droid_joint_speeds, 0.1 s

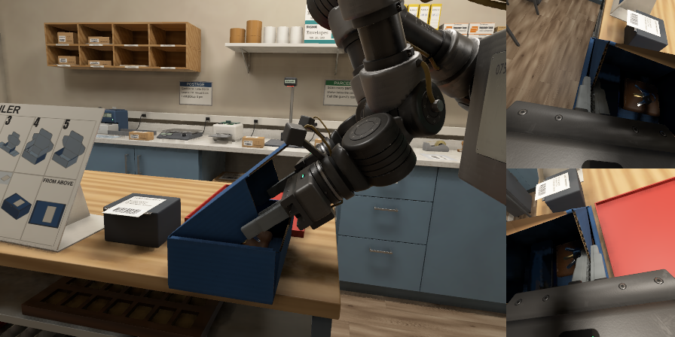R joints 120 -19 -141 140 -79 -46 76, 493 -120 110, 79 0 -61, -3 -100 -4, 3. L joints 120 -20 -138 137 -78 -43 75, 492 100 110, 79 0 -61, 4 -100 4, 3. Torso joints 753. Base. Camera 397 566 298, 20 -96 -20, -98 -21 4

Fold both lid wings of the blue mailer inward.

[0.00, 0.00, 0.00, 0.00, 0.00, 0.00, 0.00, 0.76, 0.00, 0.00, 0.00, 0.00, 0.00, 0.00, 0.00, 0.76, 0.000, 0.000, 0.000, 0.00]
